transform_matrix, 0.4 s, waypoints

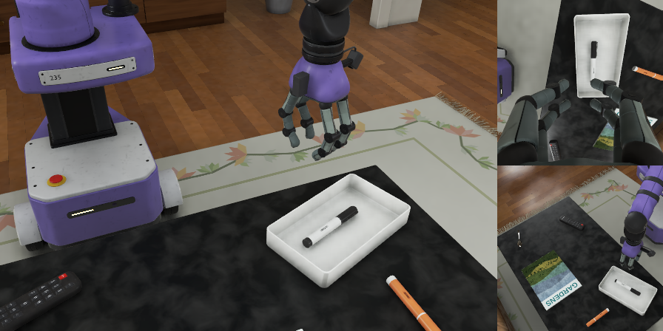R 598 339 183, 0 0 -100, 94 33 0, 32, tips 18 -24 146, 18 24 147, -18 24 147, -18 -24 146. Camera 1166 -16 624, -74 31 -60, 39 92 0
matrix: -0.331 0.943 0.000 0.598 0.943 0.331 0.002 0.339 0.002 0.001 -1.000 0.183; gripper: 0.032; thumb: 0.018 -0.024 0.146; index: 0.018 0.024 0.147; middle: -0.018 0.024 0.147; ring: -0.018 -0.024 0.146

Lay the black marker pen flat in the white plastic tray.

done
